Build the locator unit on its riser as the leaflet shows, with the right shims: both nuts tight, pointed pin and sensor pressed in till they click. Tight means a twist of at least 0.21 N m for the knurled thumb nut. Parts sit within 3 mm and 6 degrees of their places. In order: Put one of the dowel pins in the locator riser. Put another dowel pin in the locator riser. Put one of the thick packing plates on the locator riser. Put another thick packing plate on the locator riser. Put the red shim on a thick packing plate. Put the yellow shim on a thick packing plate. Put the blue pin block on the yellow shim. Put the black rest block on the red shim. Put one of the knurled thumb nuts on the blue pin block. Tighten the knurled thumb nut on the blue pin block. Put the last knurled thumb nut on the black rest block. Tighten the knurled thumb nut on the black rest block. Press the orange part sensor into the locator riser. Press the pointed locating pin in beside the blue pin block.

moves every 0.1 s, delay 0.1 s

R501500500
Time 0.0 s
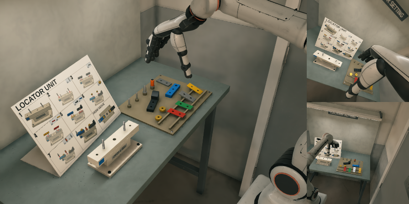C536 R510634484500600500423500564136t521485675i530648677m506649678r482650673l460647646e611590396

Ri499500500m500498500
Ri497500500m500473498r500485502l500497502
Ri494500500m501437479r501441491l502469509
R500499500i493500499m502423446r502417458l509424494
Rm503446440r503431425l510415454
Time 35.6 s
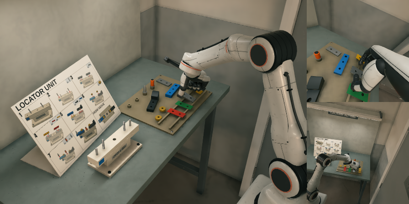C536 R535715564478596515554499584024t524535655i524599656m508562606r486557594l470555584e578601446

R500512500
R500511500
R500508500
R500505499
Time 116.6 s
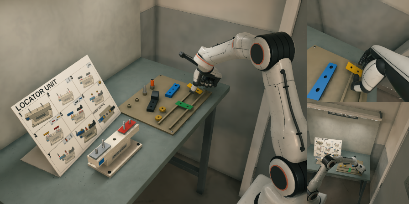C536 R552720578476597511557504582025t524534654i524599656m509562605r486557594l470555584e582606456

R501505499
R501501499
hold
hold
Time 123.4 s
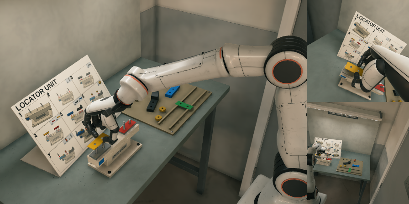C536 R452693457494599490418501558012t524542655i525587657m509563593r485559583l469558575e577592415

hold
R501502500497498502500
R502503502496497503500
R502502503497498502500
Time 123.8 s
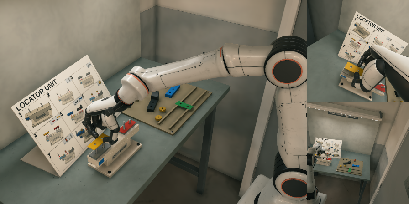C536 R452693457493599487417501556012t524542655i525587657m509563593r485559583l469558575e577592415

hold
hold
hold
Rt503510496
R501499499
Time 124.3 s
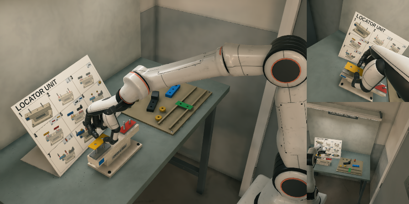C536 R452694458492599485417501555012t524542655i525587657m509563593r485559583l469558575e577593416

R501500499
R501501500
R501501500
hold
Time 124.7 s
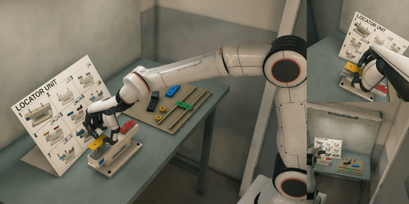C536 R452694457492599486417501555012t526542655i525587657m509563593r485559583l469558575e577593416

hold
R501500500
R501501500
hold
hold
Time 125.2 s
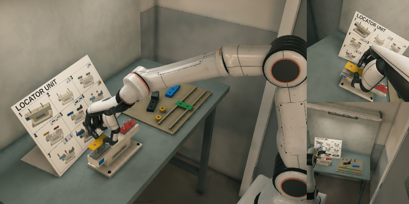C536 R452694457492599486417501555012t526542655i525587657m509563593r485559583l469558575e576593416

R501499500
R501497500
R502496500
R502495500
hold
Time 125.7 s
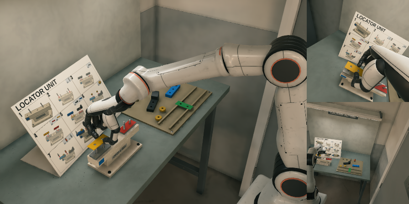C536 R452694457492599485417501555012t526542655i525587657m509563593r485559583l469558575e577593416

R502499501
hold
hold
hold
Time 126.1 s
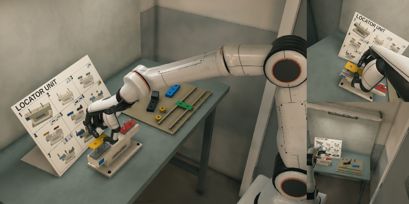C536 R453693458492599486417501555012t526542655i525587657m509563593r485559583l469558575e577592416

R501499499500499501500
R501500499500498501500
R501501500500498500500
R501501500
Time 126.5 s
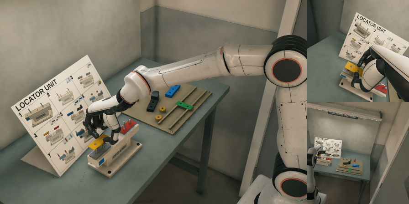C536 R453694457492599486416501554012t526542655i525587657m509563593r485559583l469558575e577592416

R500501500
R501501500
hold
Rt500510496
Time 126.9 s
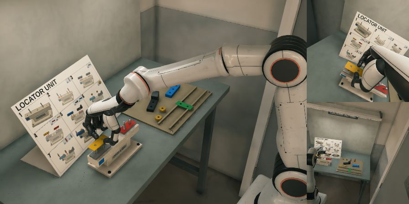C536 R452695457492599485415501553012t526542655i525587657m509563593r485559583l469558575e576593416

hold
hold
R501501500
R501503501
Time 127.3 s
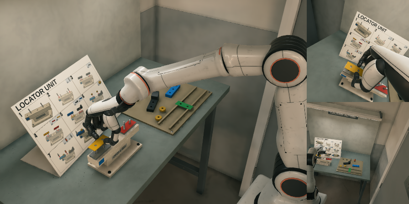C536 R452695457492599485415501553012t525542655i525587657m509563593r485559583l469558575e577593416

R501505501
R502504501
R502503500
R501502500
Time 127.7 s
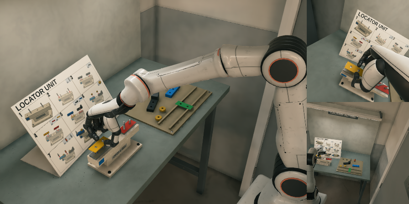C536 R453697458492599485415501553012t525542655i525587657m509563593r485559583l469558575e576593417

R501502499
R501501500
R502500500
R502500500
